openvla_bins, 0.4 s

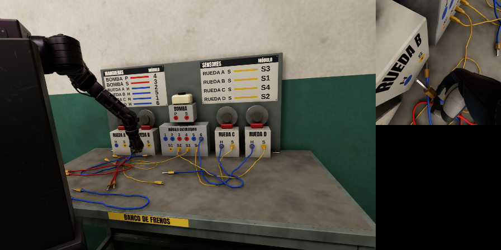R -289 140 1142, -47 67 58, 77 63 -10, 1, tips 13 27 91, 16 41 91, 5 38 53, -9 36 47, -18 35 43. Base. Camera 423, -7 -97 -22

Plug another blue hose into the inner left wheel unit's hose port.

144 132 118 129 161 101 0 128 128 128 128 128 128 128 128 128 128 128 128 128 128 128 128 128 128
